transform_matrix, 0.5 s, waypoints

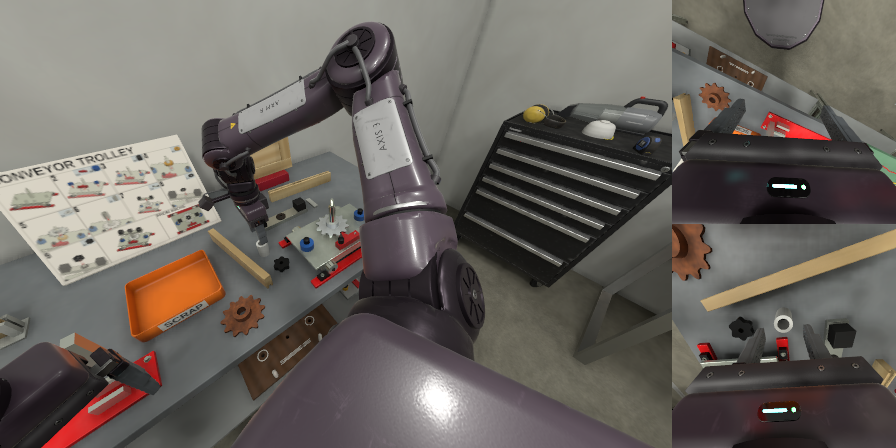R 499 -373 85, -1 0 -100, 92 -40 -1, 55. L 320 29 223, 0 0 -100, 0 100 0, 110. Camera 94 -75 538, 34 -65 -68, -89 -46 0
right matrix: 0.398 0.917 -0.010 0.499 0.917 -0.398 0.000 -0.373 -0.004 -0.009 -1.000 0.085; gripper: 0.055
left matrix: -1.000 0.000 -0.002 0.320 0.000 1.000 0.002 0.029 0.002 0.002 -1.000 0.223; gripper: 0.110

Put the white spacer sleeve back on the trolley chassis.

right matrix: 0.398 0.918 -0.003 0.498 0.918 -0.398 0.002 -0.372 0.001 -0.004 -1.000 0.027
left matrix: -1.000 0.000 -0.001 0.319 0.000 1.000 0.001 0.029 0.001 0.001 -1.000 0.223
